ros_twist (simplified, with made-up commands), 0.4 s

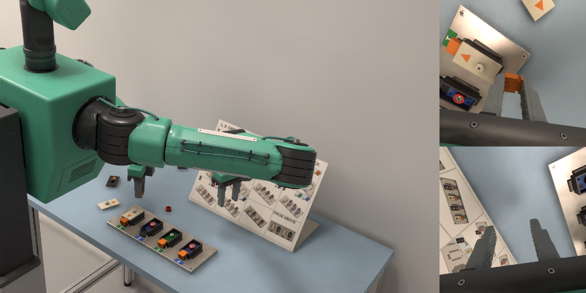R 478 -307 136, 1 0 -100, -97 26 -1, 45. L 374 -31 88, 0 1 -100, 91 42 1, 21. Base. Camera -720 -1057 1126, 72 48 -49, 59 -80 8

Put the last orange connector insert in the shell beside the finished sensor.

right_twist: {linear: {x: 0.000, y: 0.000, z: 0.000}, angular: {x: 0.00, y: 0.00, z: 0.00}}
right_gripper: {position: 0.045}
left_twist: {linear: {x: -0.169, y: -0.195, z: -0.013}, angular: {x: 0.02, y: -0.01, z: -0.84}}
left_gripper: {position: 0.000}
cmd_vel: {linear: {x: 0.000, y: 0.000}, angular: {z: 0.000}}
